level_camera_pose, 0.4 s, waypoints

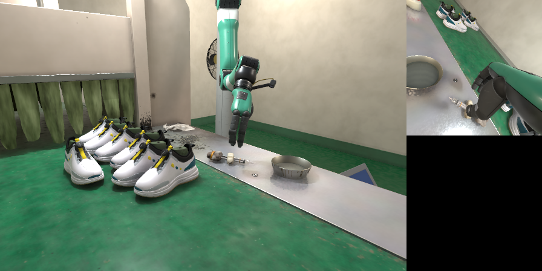R 127 257 811, -7 100 2, -31 0 -95, 49, tips 22 23 153, 30 92 155, 6 93 155. Camera 353, 0 29 96, 100 0 0
R532564453493600502469500405049t500500500i500500500m500500500

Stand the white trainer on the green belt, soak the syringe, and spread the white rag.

R535568453494600502469500405049t500499500
